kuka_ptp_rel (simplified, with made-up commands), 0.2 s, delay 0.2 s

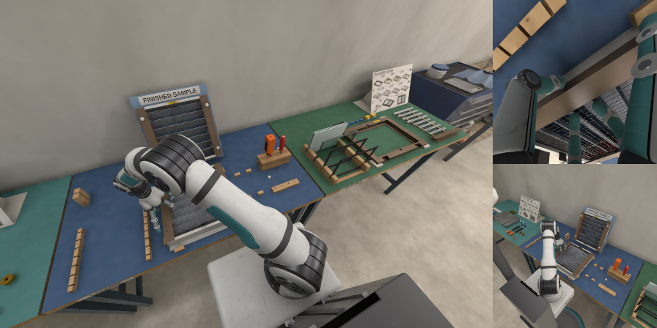R joints -40 51 83 -10 54 138, 531 350 57, -1 -20 -98, -2 -98 20, 55, tips 0 -35 146, 109 -36 133, 21 29 147, -21 29 147, -108 -35 133. Torso joints 753. Base. Camera 13 159 845, 59 -26 -76, -40 -92 0

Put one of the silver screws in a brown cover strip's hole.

PTP_REL {A1 -0.01, A2 -1.42, A3 0.98, A4 0.27, A5 0.03, A6 -0.18}
GRIP(55.2)
